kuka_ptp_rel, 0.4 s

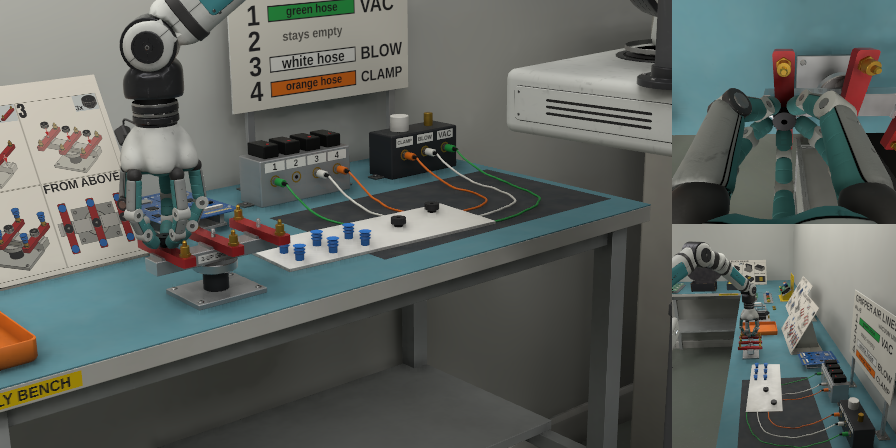R joints -50 59 67 0 53 -160, 490 519 981, 0 0 -100, -86 -50 0, 24, tips 0 -20 146, 18 -6 147, 12 16 147, -12 16 146, -19 -6 146. Torso joints 833. Camera -722 1301 1399, 71 -64 -28, -67 -74 -3

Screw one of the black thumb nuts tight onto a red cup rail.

PTP_REL {A1 0.07, A2 -0.07, A3 0.08, A4 0.08, A5 0.15, A6 31.40}
GRIP(7.1)
SET_thumb({thumb_x 0.0, thumb_y 3.9, thumb_z -1.4})
SET_index({index_x -4.6, index_y 1.4, index_z -1.9})
SET_middle({middle_x -3.9, middle_y -4.7, middle_z -2.9})
SET_ring({ring_x 2.7, ring_y -4.3, ring_z -2.1})
SET_little({little_x 5.3, little_y 1.4, little_z -2.4})
